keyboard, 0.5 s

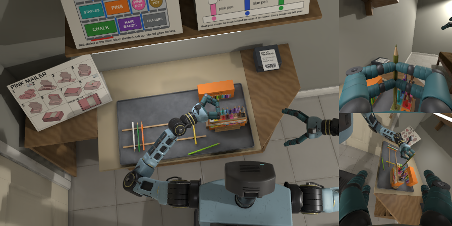R 327 1411 506, -87 45 20, -5 -49 87, 112, tips 19 -66 131, 19 66 131, -19 66 131, -19 -66 131. L 70 1492 664, 86 1 50, 50 0 -86, 0, tips 19 7 107, 19 -6 107, -19 -6 108, -19 7 108. Base. Camera 1729, -10 92 38, 99 10 0

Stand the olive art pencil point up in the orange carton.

L> d4 f6 w1
